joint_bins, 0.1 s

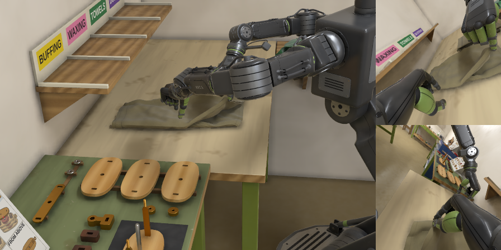R joints 78 -1 -83 79 101 -57 -37, 370 209 109, -4 12 -99, -33 94 12, 0, tips 15 39 125, 16 53 126, 7 45 63, -10 43 56, -22 42 51. L joints 52 103 -70 116 112 -20 -27, 409 414 118, 24 -11 -96, -88 38 -27, 15, tips 15 -26 124, 15 -68 126, 6 -44 74, -10 -40 66, -21 -39 60. Torso joints 380. Base. Camera -748 1417 855, 66 -59 -46, -68 -73 -4

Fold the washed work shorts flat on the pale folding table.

130 125 119 130 125 131 133 0 128 128 128 128 128 128 128 128 128 128 128 128 128 128 128 128 128 128 128 128 128 128 40 128 128 128 128 128 128 128 128 128 128 128 128 128 128 128 128 128 128 128
